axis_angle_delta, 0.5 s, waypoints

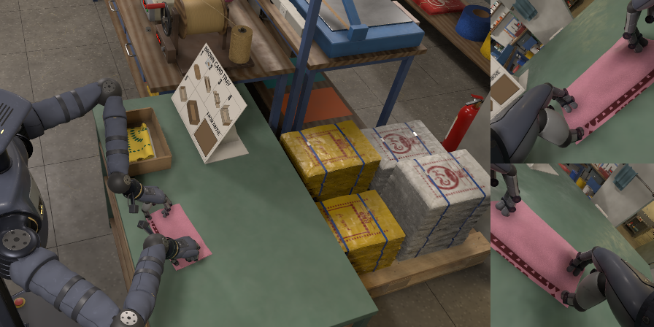R 517 -153 857, 4 3 -100, 94 35 5, 36, tips 14 22 124, 24 72 125, 6 73 125, -10 40 66, -22 39 59. L 476 43 858, 5 -2 -100, -100 -4 -5, 36, tips 15 -21 125, 24 -72 125, 6 -72 125, -10 -40 66, -21 -39 60. Base. Camera 245 -1033 2270, 31 62 -72, 93 -34 11

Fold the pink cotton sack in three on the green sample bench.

right position: 0.0 0.0 -0.4; rotation: -0.14 0.98 -0.11 0.1; gripper: 3.7; thumb: 0.2 -0.1 0.1; index: 0.0 0.0 0.0; middle: 0.1 0.0 0.0; ring: 0.0 0.0 0.0; little: 0.0 0.0 0.0
left position: 0.0 0.0 -0.3; rotation: 0.63 0.78 0.03 0.1; gripper: 3.6; thumb: 0.0 0.0 0.0; index: 0.0 0.0 0.1; middle: 0.0 0.0 0.0; ring: 0.0 0.0 0.0; little: 0.0 0.0 0.0
base: 0.0 0.0 0.0
